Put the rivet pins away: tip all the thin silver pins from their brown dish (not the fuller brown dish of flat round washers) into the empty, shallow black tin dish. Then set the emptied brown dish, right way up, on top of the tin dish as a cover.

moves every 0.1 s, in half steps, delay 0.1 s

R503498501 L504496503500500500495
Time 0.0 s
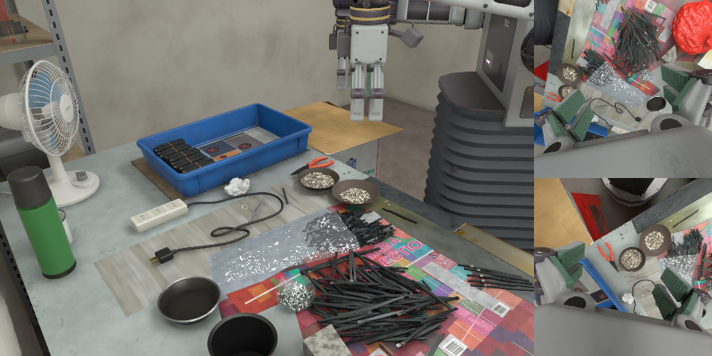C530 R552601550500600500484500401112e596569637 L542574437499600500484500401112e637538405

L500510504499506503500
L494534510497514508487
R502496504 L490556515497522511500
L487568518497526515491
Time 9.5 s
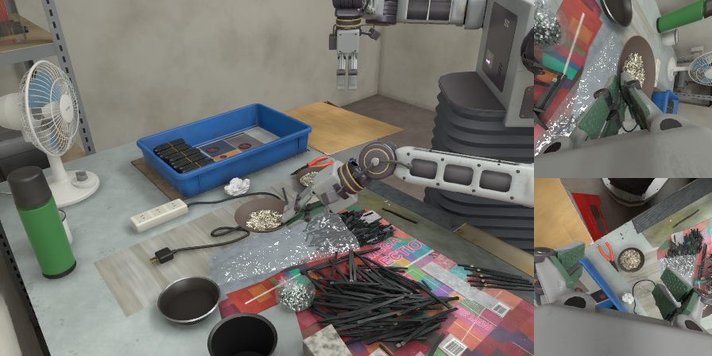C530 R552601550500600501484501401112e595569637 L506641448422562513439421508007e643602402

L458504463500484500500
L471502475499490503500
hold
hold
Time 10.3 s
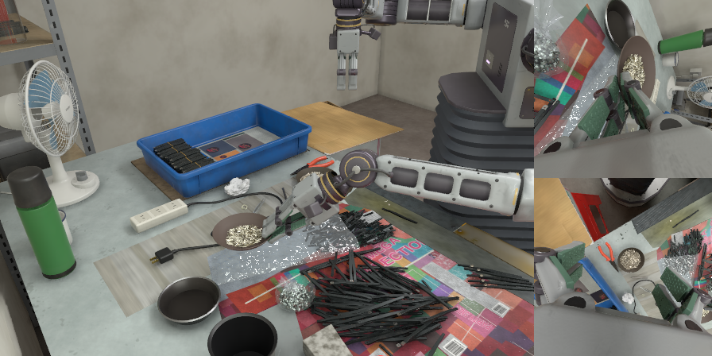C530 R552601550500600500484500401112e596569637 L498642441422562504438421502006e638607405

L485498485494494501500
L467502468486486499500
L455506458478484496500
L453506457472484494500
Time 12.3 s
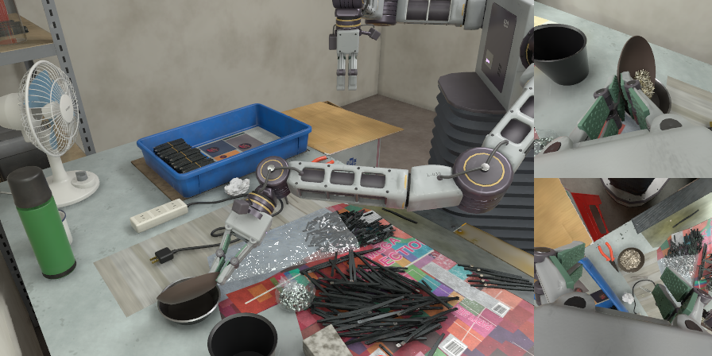C530 R552601550500600500484500401112e596569637 L471650416449553432414465537007e599614435

L503488501482500491500
L504488500484500490500
L503488501484500490500
L504488500483500493500
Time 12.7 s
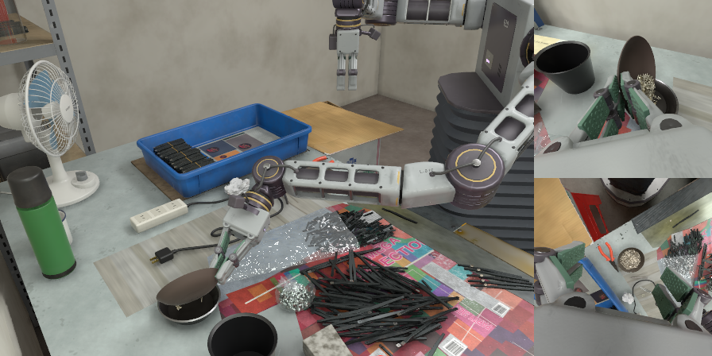C530 R552601550500600500484500401112e596569637 L471649416453547426412476540007e597614438

L503488501483502493500
L503488501482502491500
L504490500482500491500
L504490500482500491500
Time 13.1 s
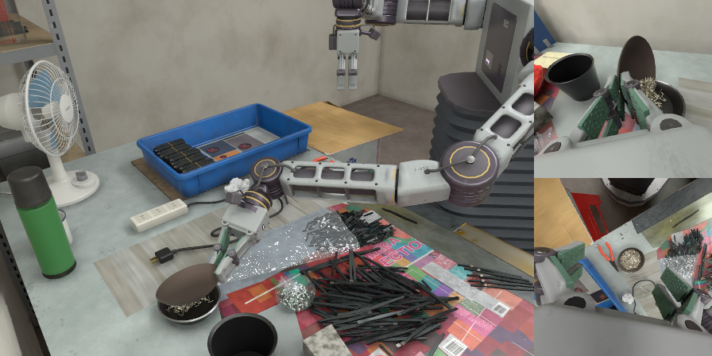C530 R552601550500600500484500401112e595569637 L471647415455540420411487543007e595613440

L503490501482500491500
L504490500481500490500
L504490500476500488500
L503492501473500487500
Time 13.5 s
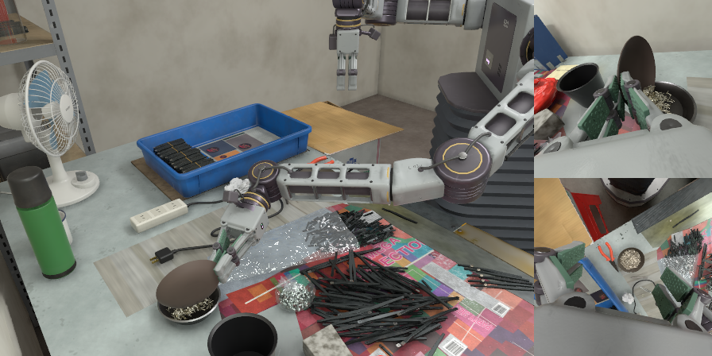C530 R552601550500600500484500401112e595569637 L472646415458532415410500544006e593613442

L502492504472500485500
L500492504471500484500
L497492506475506482500
L494490505480512479500
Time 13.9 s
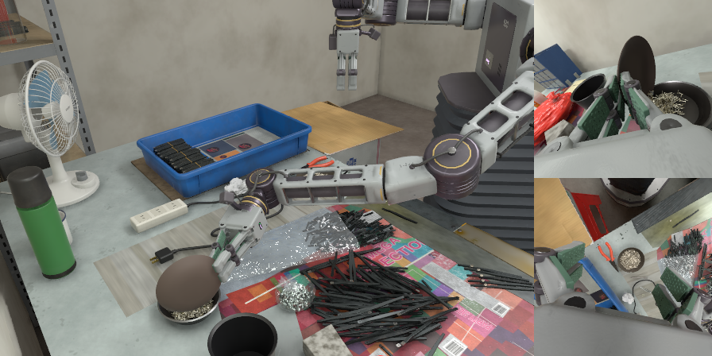C530 R552601550500600500484500401112e596569637 L471646415461518410412520542006e590612447

L490488507482516475500
L486486512483518473500
L482486516484520470500
L482486516484520470500
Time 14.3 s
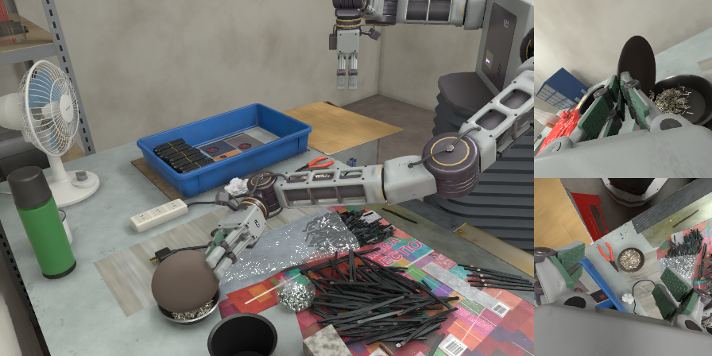C530 R552601550500600500484500401112e595569637 L468644417453515413423541549006e591611445

L482488518482520471500
L485486519482520474500
L487488518482520475500
L490490515482518475500
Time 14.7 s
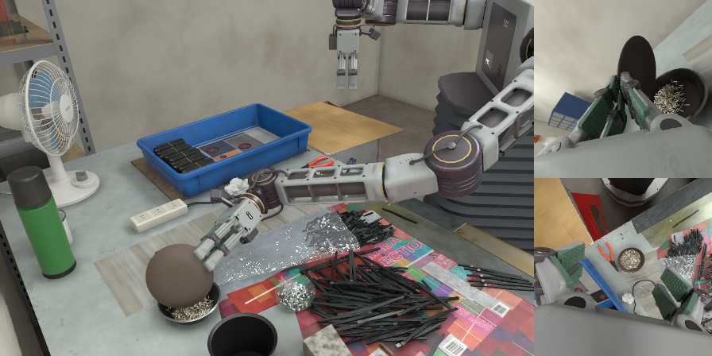C530 R552601550500600500484500401112e595569637 L464643421444515418441562552006e591609442

L490492512485516481500
L495494507488512486500
L500496504494506492500
hold
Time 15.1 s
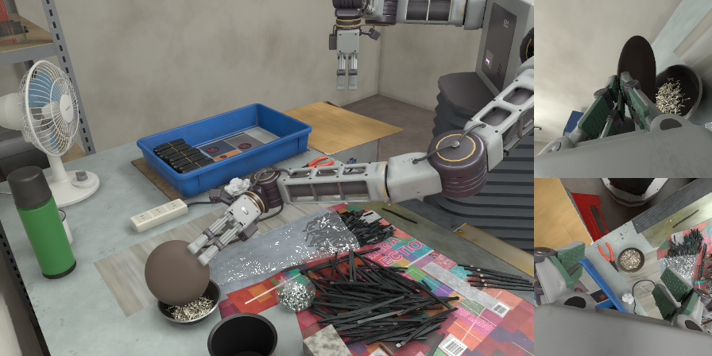C530 R552601550500600500484500401112e595569637 L462642422438515423456574550006e592608441

hold
hold
hold
L503492501507496505500
L504492500517492511500
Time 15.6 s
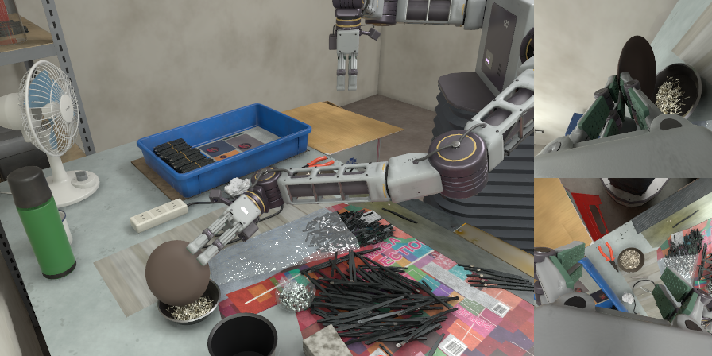C530 R552601550500600500484500401112e595569637 L462642422439516423455573551006e592608441

L507490501524490515500
L509492500526488516500
L508492498527486517500
L508494498530486518500
